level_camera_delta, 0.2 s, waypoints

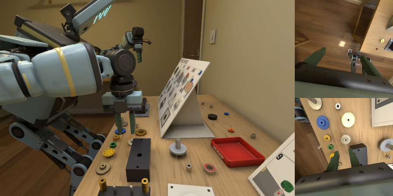R -78 227 388, 0 100 0, 100 0 -5, 30. L -63 49 1125, 0 100 0, -5 0 -100, 110. Base. Camera 297, -1 30 95, 100 5 0

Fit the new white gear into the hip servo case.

R514537525500500500500 L500500500 B500500500
